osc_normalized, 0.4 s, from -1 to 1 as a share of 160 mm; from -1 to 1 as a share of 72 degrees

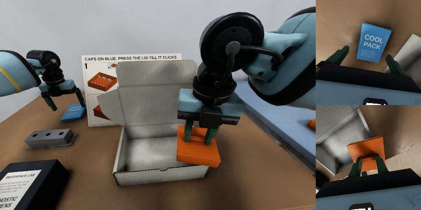R 451 -48 942, 0 0 -100, 0 -100 0, 39. L 615 506 853, -1 0 -100, 40 -91 0, 110. Base. Head 10 35. Camera 246 15 1174, 81 14 -57, 17 -98 0

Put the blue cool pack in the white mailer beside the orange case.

[0.000, 0.000, 0.000, 0.000, 0.000, 0.000, 0.48, 0.056, -0.013, -0.053, 0.000, 0.000, 0.000, -1.00, 0.000, 0.000, 0.000, 0.000, 0.000]
